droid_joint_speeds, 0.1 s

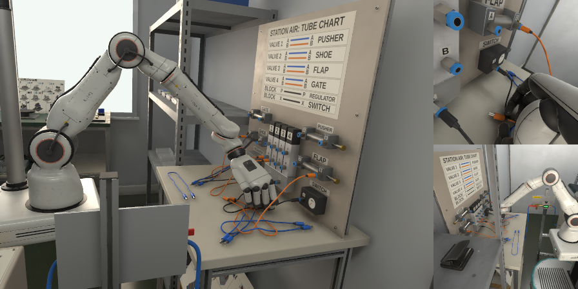R joints 10 29 103 -70 46 114, 689 -225 861, 28 1 -96, 5 -100 1, 8, tips 25 46 155, 25 88 157, 9 62 102, -14 55 91, -31 56 81. Torso joints 468. Base. Camera 73 -988 1311, 46 85 -24, 88 -46 8

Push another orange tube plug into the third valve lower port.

[-0.01, 0.03, -0.08, 0.04, 0.03, -0.06, 0.94, 0.000, 0.000, 0.000, 0.000, 0.000, 0.000, 0.007, 0.000, 0.011, 0.000, 0.000, 0.000, -0.001, -0.006, 0.025, 0.000, 0.000, 0.000, 0.00]
